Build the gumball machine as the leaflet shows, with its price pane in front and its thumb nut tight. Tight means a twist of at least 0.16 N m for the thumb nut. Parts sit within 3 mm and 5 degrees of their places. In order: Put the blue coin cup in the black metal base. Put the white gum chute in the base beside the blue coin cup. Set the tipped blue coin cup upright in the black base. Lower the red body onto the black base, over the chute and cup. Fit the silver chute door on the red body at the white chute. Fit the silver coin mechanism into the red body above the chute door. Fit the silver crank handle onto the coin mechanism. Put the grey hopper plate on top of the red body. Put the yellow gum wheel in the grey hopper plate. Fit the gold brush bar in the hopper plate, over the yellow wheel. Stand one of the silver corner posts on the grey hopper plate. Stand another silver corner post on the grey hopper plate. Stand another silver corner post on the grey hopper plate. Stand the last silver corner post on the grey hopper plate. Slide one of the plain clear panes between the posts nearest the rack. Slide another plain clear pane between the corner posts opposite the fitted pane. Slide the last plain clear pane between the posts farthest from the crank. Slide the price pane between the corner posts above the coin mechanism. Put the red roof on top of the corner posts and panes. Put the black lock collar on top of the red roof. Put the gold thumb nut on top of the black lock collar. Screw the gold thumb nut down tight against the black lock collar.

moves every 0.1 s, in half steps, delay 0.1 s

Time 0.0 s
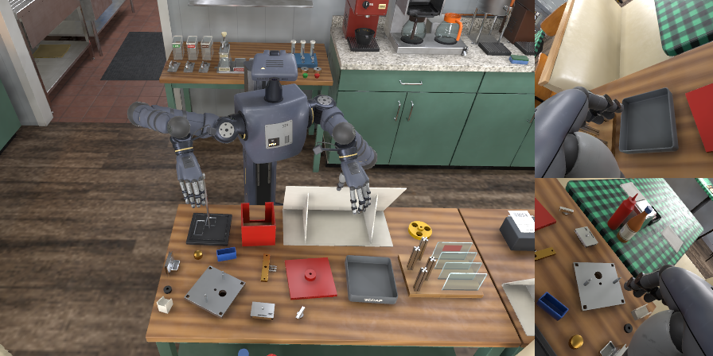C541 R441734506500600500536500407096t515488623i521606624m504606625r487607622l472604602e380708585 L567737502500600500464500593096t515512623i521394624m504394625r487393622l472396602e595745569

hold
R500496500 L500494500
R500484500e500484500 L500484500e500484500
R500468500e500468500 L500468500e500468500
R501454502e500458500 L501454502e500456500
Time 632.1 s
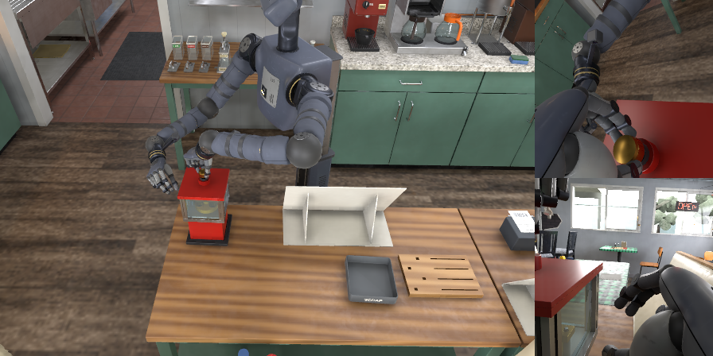C541 R413755532555562444478447418041t515519624i524575625m506575625r490540566l479539560e435736642 L444730527500600500556500417023t515473624i524437625m506435625r490457556l478458551e522663469

L501502502500512500500
hold
Lt503478494i498511497m500510497
hold
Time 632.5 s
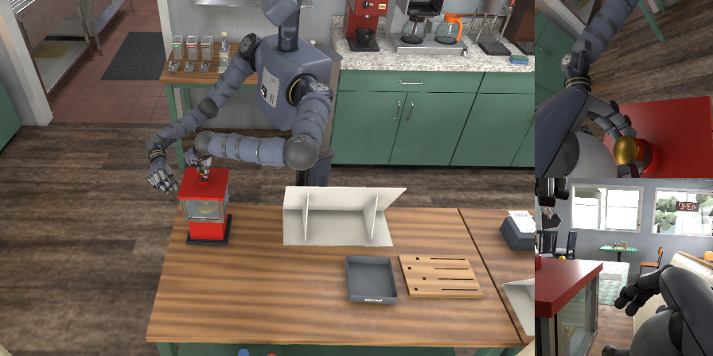C541 R413755532555562444478447418041t515519624i524575625m506575625r490540566l479539560e435736642 L444730527500600500550500413023t515474624i524437625m506435625r490457556l478458551e522664469

hold
L502504499500508500500
L503504500499516498500
L503504500499526498500e481502505
L502504499502534499500
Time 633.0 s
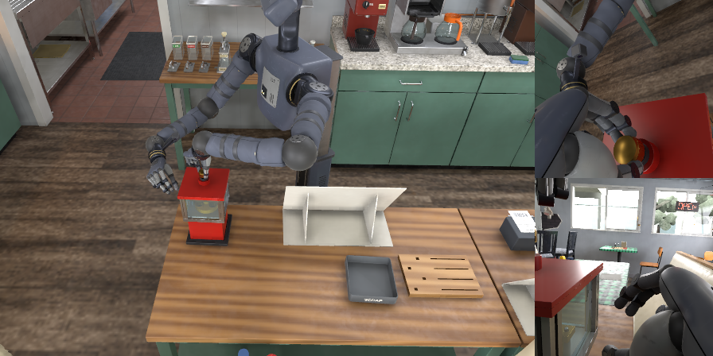C541 R413755532555562444478447418041t515519624i524575625m506575625r490540566l479539560e435737643 L444730527500600500539500408023t516474624i524437625m507435625r490457556l478458551e520664469

L503504500502536499500
L501504502499536498500
L503504500499538498500
L502504499500538500500
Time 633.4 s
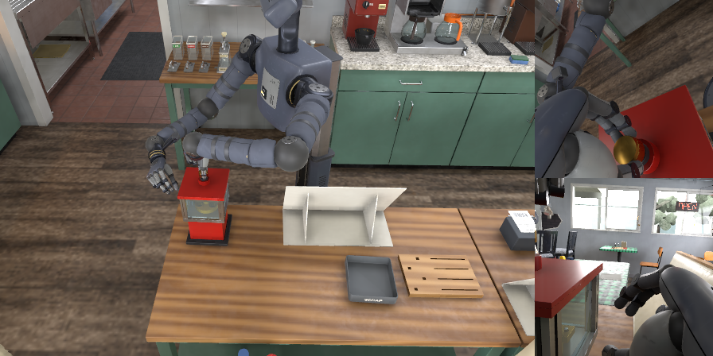C541 R413755532555562444478447418041t515519624i524575625m506575625r490540566l479539560e434737643 L444730527500600500512500401023t516474624i524437625m507435625r490457556l478458551e514667471

L502504499500538500500e469502509
L503504500499536498500
L503504500499536498500
L501502502500538500500
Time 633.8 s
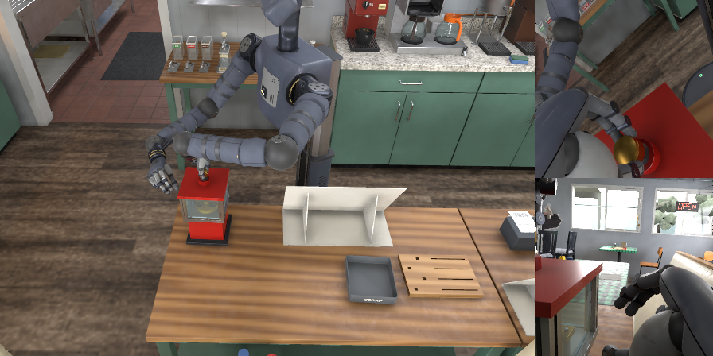C541 R413755532555562444478447418041t515519624i524575625m506575625r490540566l479539560e435736643 L444730527500600500484500401023t516474624i524437625m507435625r490457556l478458551e507667473

L501502502500538500500
L503502500499536498500
L503502500497536500500e468496515
L501502502497538500500
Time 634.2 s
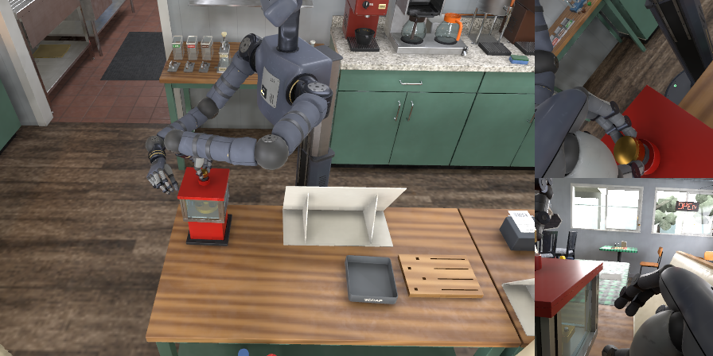C541 R413755532555562444478447418041t515519624i524575625m506575625r490540566l479539560e435736642 L444730527500600500457500410023t516474624i524437625m507435625r490457556l478458551e501668476

L501502502500538500500
L501502502500536500500
L501502502499536498500
L501502502499538498500e471494518
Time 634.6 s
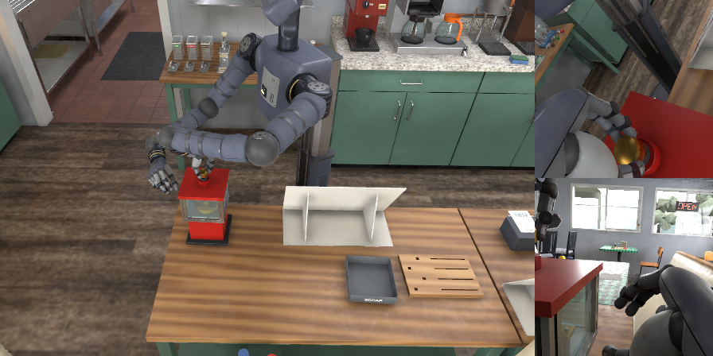C541 R413755532555562444478447418041t515519624i524575625m506575625r490540566l479539560e435736642 L444730527500600500434500425023t517474624i524437625m507436625r490457556l478458551e494669479

Re498506501 L501502502500538500500
L501500502498538501500e475496517
L501500502498536501500
L500502500500536500500t499477493i498510496m499508497
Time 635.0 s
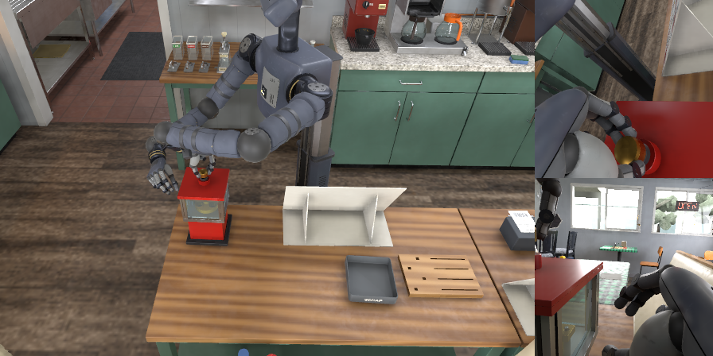C541 R413755532555562444478447418041t515519624i524575625m506575625r490540566l479539560e435736642 L444730527500600500415500447023t518474624i524437625m507436625r490457556l478458551e489668483

L500502500499536498500
L500502500497538500500
L501502502498538501500e481492515
Re498504501 L501502502500538500500
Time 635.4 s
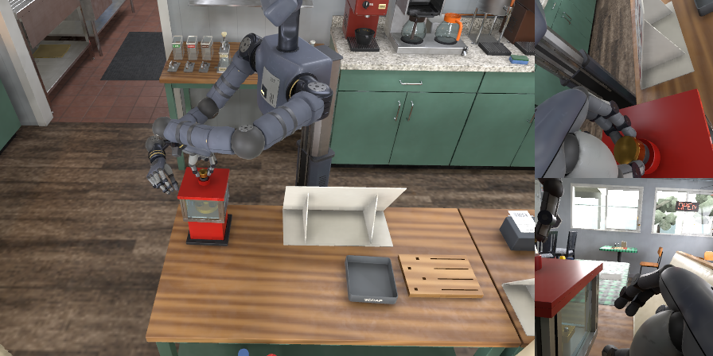C541 R413755532555562444478447418041t515519624i524575625m506575625r490540566l479539560e435735642 L444730527500600500404500473023t517474624i523437625m506436625r490457556l478458551e485667486

L503502500500536500500e484486515
L503502500498536501500e484470518
L501502502498538501500
L503502500499536498500
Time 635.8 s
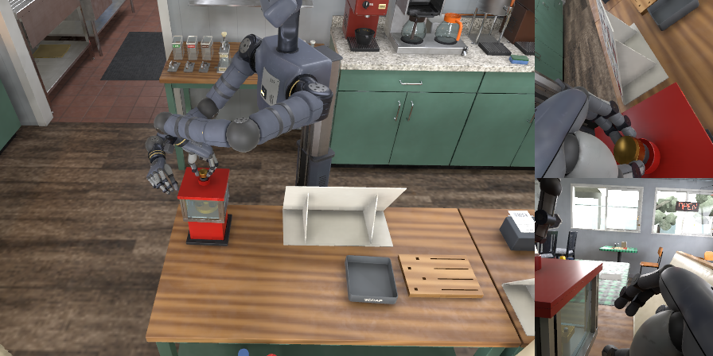C541 R413755532555562444478447418041t515519624i524575625m506575625r490540566l479539560e435737643 L444730527500600500400500501023t517474624i523437625m506436625r490457556l478458551e482663489

L503502500500530500500t498477493
L503502503500522500500e493492508
hold
hold
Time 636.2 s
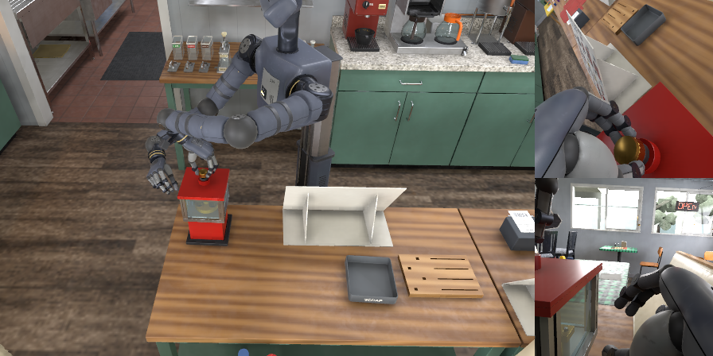C541 R413755532555562444478447418041t515519624i524575625m506575625r490540566l479539560e435737643 L444730527500600500401500517023t517474624i523437625m506436625r490457556l478458551e481662491

hold
Lt498488498i499505499m500504499
L504502502t500501500i500501500m500501500
Lt500501500i500498500m500499500
Lt500502500i500497500m500497500
L501502502498500501500t500502500i500496500m500495500
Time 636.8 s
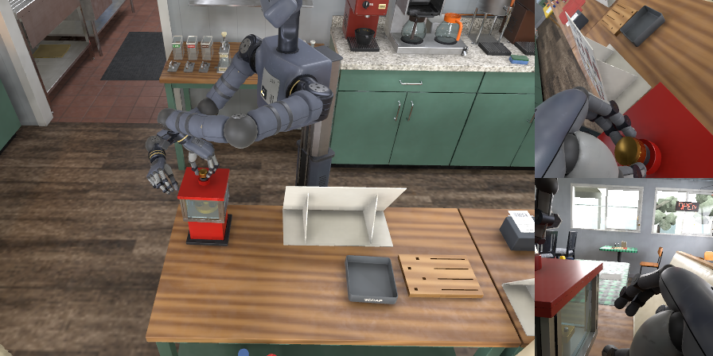C541 R413755532555562444478447418041t515519624i524575625m506575625r490540566l479539560e434737643 L445730527500600500401500517028t517478625i524435625m506435625r490457556l478458551e481662491

Lt499506499i500491500m500490500r500501502l500501501
Lt498506499i500492500r501503503l501502505
Lt498504499i500493500r500502506l500501503
Lt499500500r500501504l501502506
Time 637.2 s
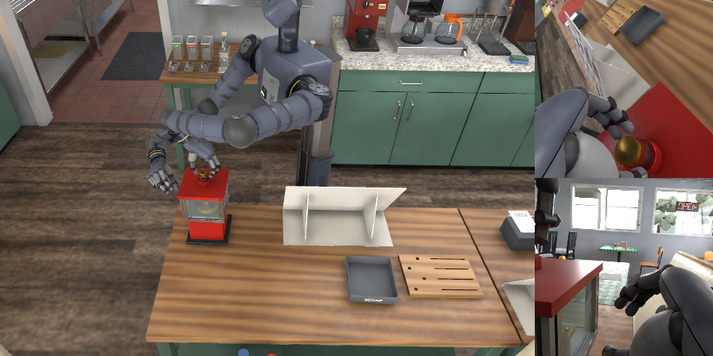C541 R413755532555562444478447418041t515519624i524575625m506575625r490540566l479539560e434737643 L445730527500600500402500517043t516484624i524426625m506426625r490460559l478460554e481662491

Lt499498500
L500500500500496500500m501499500r500500502
L500500500500486500500r500500502l500500502
L500500500500470500500r500500502
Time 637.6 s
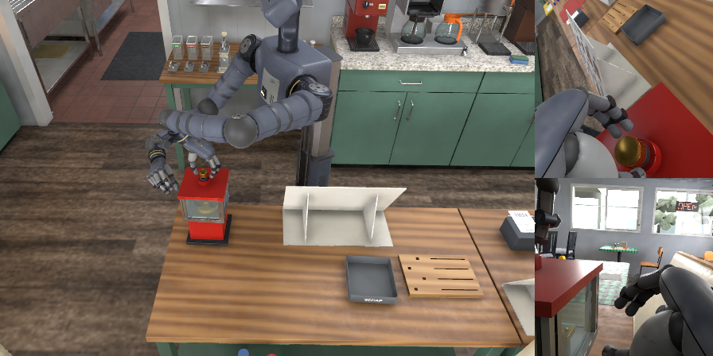C541 R413755532555562444478447418041t515519624i524575625m506575625r490540566l479539560e434737643 L445730527500600500401500513042t515482624i524425625m506425625r490460563l479461558e481663490

L500500500500450500500r500500502
L500500500500438500500r500500502e521504481
L502498499500436500500r500500502
L500498500500436500500
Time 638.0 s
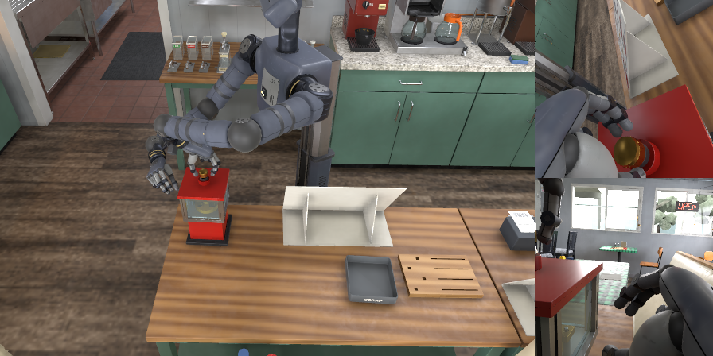C541 R413755532555562444478447418041t515519624i524575625m506575625r490540566l479539560e434737643 L445730527500600499405500470042t515482624i524425625m507424625r490460565l478461559e485664486

L500500500501434502500e534504472
L500500500501434502500
L500500500500436500500
L500500500502436499500e544500472
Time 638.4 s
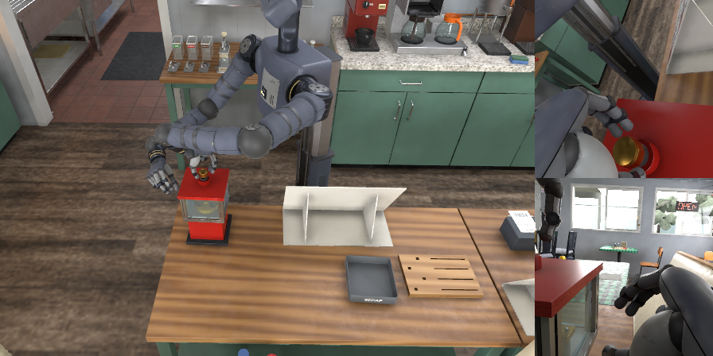C541 R413755532555562444478447418041t515519624i524575625m506575625r490540566l479539560e434737643 L445730527500600499431499427042t515482624i524425625m507424625r490460566l478461559e493665480

L500500500501436502500
L500498500501436502500
L503498500501436502500e554494475
L503500500500436500500
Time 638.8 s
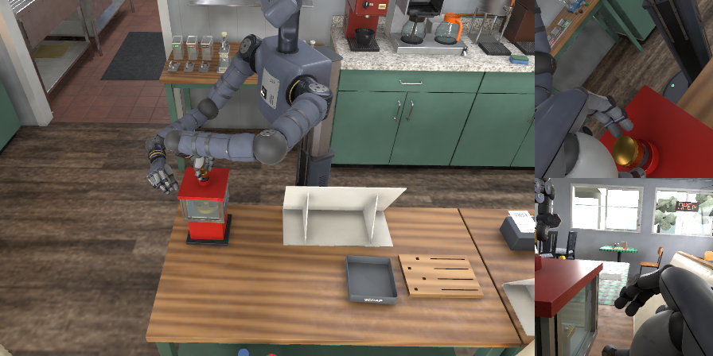C541 R413755532555562444478447418041t515519624i524575625m506575625r490540566l479539560e434737643 L445730527500600500474500403042t515482624i524425625m507424625r490460566l478461559e504664474

L502500499500436500500
L500500500500436500500e555490482
L501500502500434500500
L501500502501434502500e547480488
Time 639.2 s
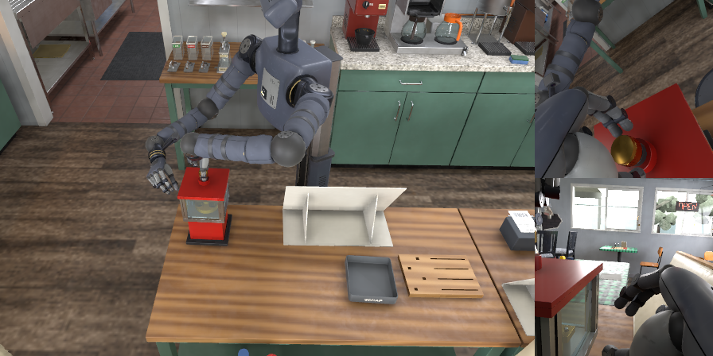C541 R413755532555562444478447418041t515519624i524575625m506575625r490540566l479539560e434737643 L445730527501600500524499403042t515482624i524425625m507424625r490460566l478461559e516662470

Re502494499 L501500502501436502500
L501500502500438500500
L500500500500440500500
L497498500500440500500e520472502
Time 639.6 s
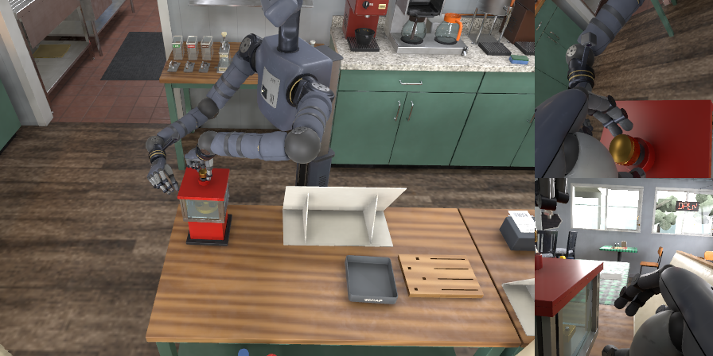C541 R413755532555562444478447418041t515519624i524575625m506575625r490540566l479539560e435736643 L445730527500600500566500425042t515482624i524425625m507424625r490460566l478461559e524656469

L501500502500442500500e514488502
L503500503500442500500e513512494
L500498500500440500500e508526494
L500500497500436500500
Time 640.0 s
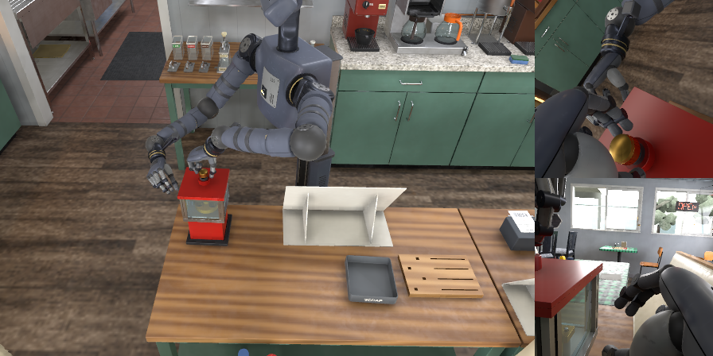C541 R413755532555562444478447418041t515519624i524575625m506575625r490540566l479539560e435736643 L445730527501600501592500461042t515482624i524425625m507424625r490460566l478461559e526658469

L499500498500434500500
L497498500498434501500
L497500500498434501500
L500500500500434500500e446502513
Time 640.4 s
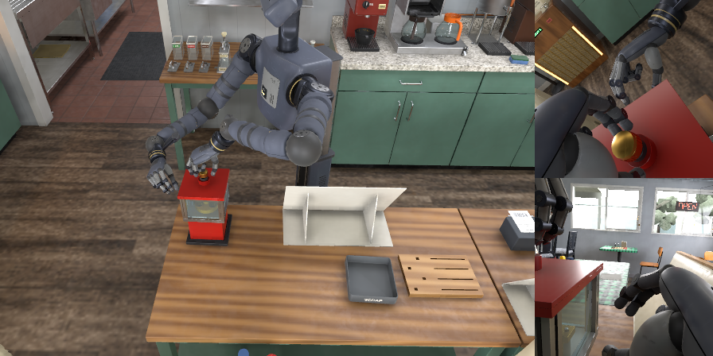C541 R413755532555562444478447418041t515519624i524575625m506575625r490540566l479539560e435736643 L445730527500600500600500510042t515482624i524425625m507424625r490460566l478461559e521661469

L500500500500434500500
L498500501500436500500
L498502501499452498500
L497500500499470498500e463494514
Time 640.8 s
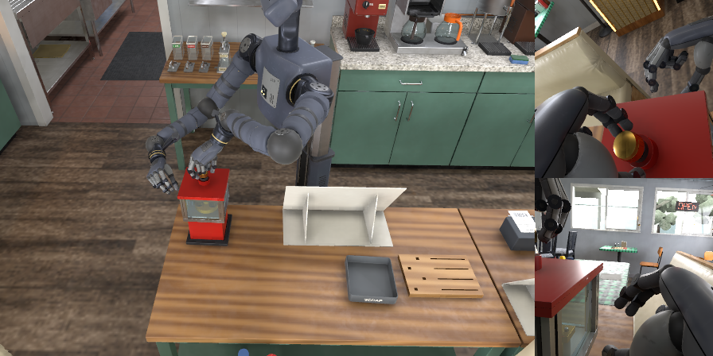C541 R413755532555562444478447418041t515519624i524575625m506575625r490540566l479539560e435736643 L445730527499600500585500552042t515482624i524425625m507424625r490460566l478461559e508661473

hold
L500500500499496498500
hold
hold
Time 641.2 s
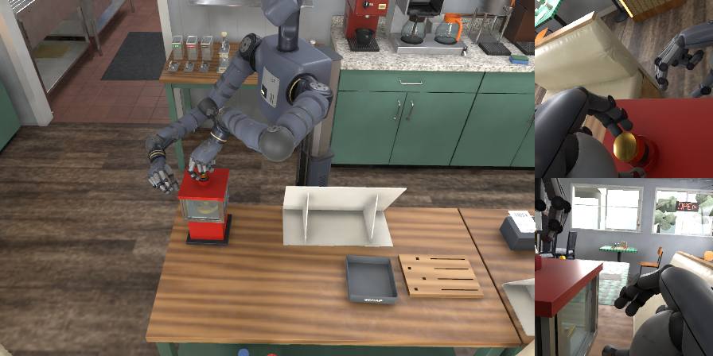C541 R413755532555562444478447418041t515519624i524575625m506575625r490540566l479539560e435736643 L445730527500600500582500557042t515482624i524425625m507424625r490460566l478461559e506661474

L498500501
L496500501t500496500i500503500m500504500
Li500504500m500505500
Lt500496500
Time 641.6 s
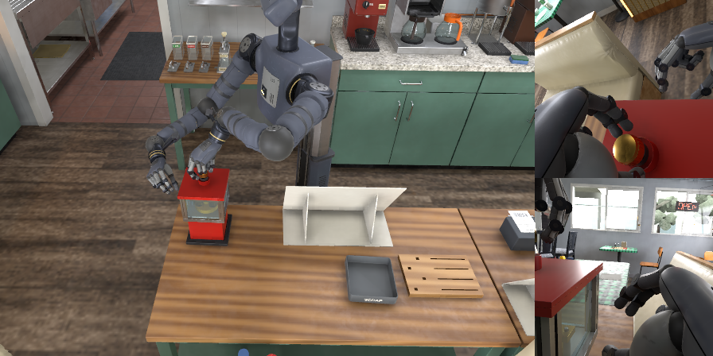C541 R413755532555562444478447418041t515519624i524575625m506575625r490540566l479539560e435736643 L444730527500600500582500557037t515479624i524427625m507427625r490460566l478461559e505661474

Lt500496500i500504500m500505500
Li500504500m500505500
Lt500497500m500505500
Lt500497500i500504500m500505500
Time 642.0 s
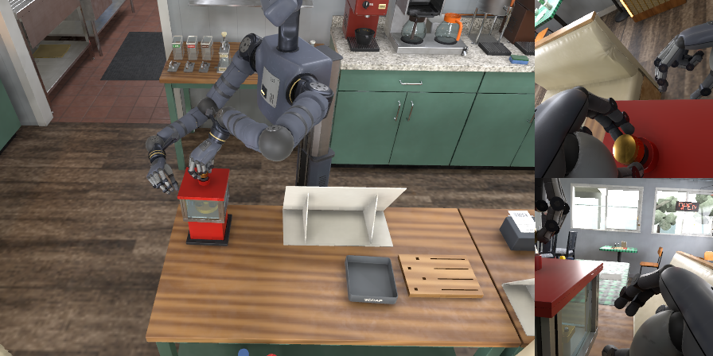C541 R413755532555562444478447418041t515519624i524575625m506575625r490540566l479539560e435736642 L444730527500600500582500557028t515476624i524433625m507433626r490460566l478461559e505661474

Lt500497500i500504500m499500500
Lt500501500
Lt500497500i500501500m500503499
Lt501488498i499504499m500507498r500500498l501500499
Lt501487497i499505499m500508498r500500497l501500497
Lt501486496i499506498m500508497
L501500502500502500500t501486496i499507498r500500497
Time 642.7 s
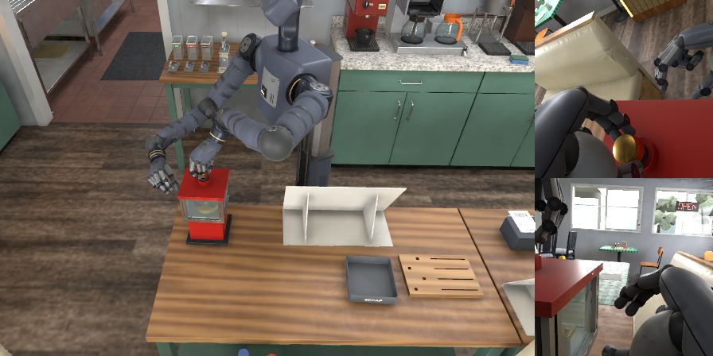C541 R413755532555562444478447418041t515519624i524575625m506575625r490540566l479539560e435736643 L444730527500600500582500557025t515474624i524434625m506434625r490460563l479461557e505661474

L500500500500508500500t501484496i499508498m500510497r500500497l501500498
L502500499500516500500l501499498
L503498500500526500500r500500497l500499498
L503498500500534500500l500500498
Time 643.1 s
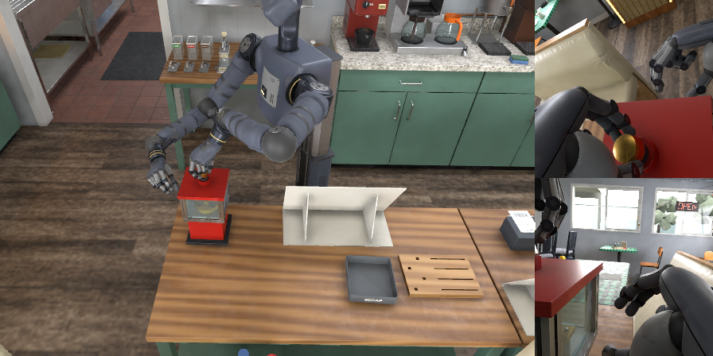C541 R413755532555562444478447418041t515519624i524575625m506575625r490540566l479539560e435736643 L444730527500600500588500547024t516473624i524434625m506435626r490460560l479460554e509661473

L503500500503538500500t500483495i499509497m499510496r500499497l500500498
L501498502501538502500t500480494i498510497m499511495l500499498
L501498502500538500500t500478493i498511497m500513495r500499498e535494492
L501498502500538500500m500512495r500499498l500499499
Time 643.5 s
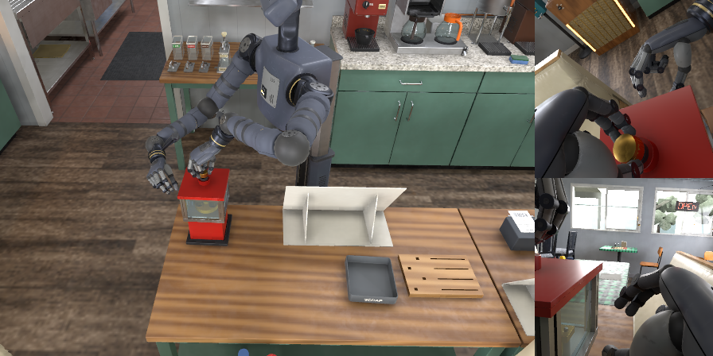C541 R413755532555562444478447418041t515519624i524575625m506575625r490540566l479539560e435736643 L444730527500600500598500520023t516473624i524435625m506435625r490459557l479459552e517661470

L501498502500538500500l500499499
L500498500500538500500r500499499
L500498500500538500500t500482495i499509497m500511496r499498499
L502498499500538500500t500485496i499507498m500509497e519488498
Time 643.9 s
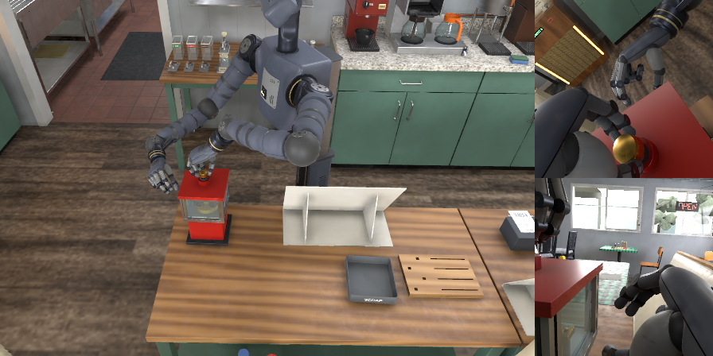C541 R413755532555562444478447418041t515519624i524575625m506575625r490540566l479539560e434737643 L444730527500600500600500491023t516473624i524435625m506435625r490458556l478458551e523660469

L503500500500538500500t500484496i499508498
L501500502500538500500t500482495i499509498m500511496
L503500500502536499500t500484496i499508498m500510497
L503500500502538499500t500485496i499507498m500509497
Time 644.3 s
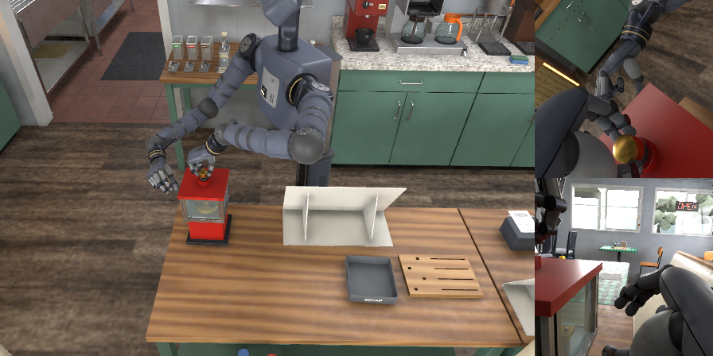C541 R413755532555562444478447418041t515519624i524575625m506575625r490540566l479539560e435736643 L444730527500600500593500463023t515473624i524435625m505435626r490457556l478458551e526658469

L501500502500538500500t500484495i498508497m500510496
L501500502500538500500t500482494i498509497m500511495
L501500502500538500500t500485496i499507498m500509496
L501500502500538500500
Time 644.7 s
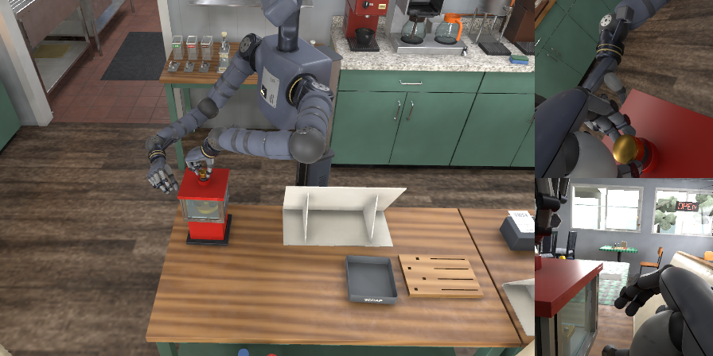C541 R413755532555562444478447418041t515519624i524575625m506575625r490540566l479539560e435736643 L444730527500600500578500438023t515473624i524435625m505435625r489457556l478458551e525658469

L501500502500538500500
L501500502500538500500
L501500502500538500500
L501500502500540500500e481512502
